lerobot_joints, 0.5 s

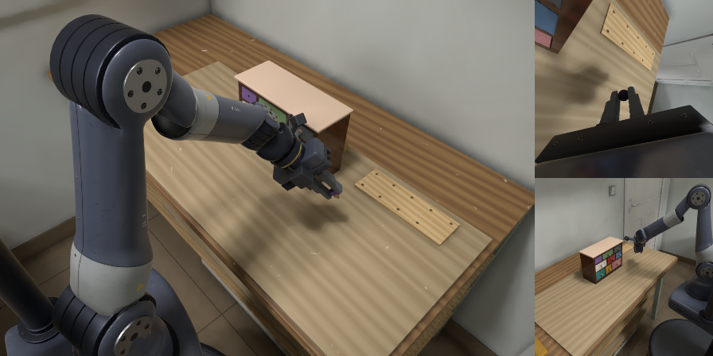R joints -23 25 103 -61 43 13, 531 59 123, 58 -40 -72, 58 -42 70, 17. Torso joints 398. Base. Camera 116 -354 747, 37 59 -72, 85 -52 1
{"j1.pos": -23.3, "j2.pos": 25.1, "j3.pos": 103.2, "j4.pos": -60.9, "j5.pos": 42.6, "j6.pos": 12.8, "grip.pos": 16, "t1.pos": 398.2, "forward.pos": 0.0, "left.pos": 0.0, "turn_left.pos": 0.0}

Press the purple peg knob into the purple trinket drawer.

{"j1.pos": -42.6, "j2.pos": 21.8, "j3.pos": 112.0, "j4.pos": -81.1, "j5.pos": 48.3, "j6.pos": -5.4, "grip.pos": 0, "t1.pos": 398.2, "forward.pos": 0.1, "left.pos": 0.0, "turn_left.pos": 0.0}
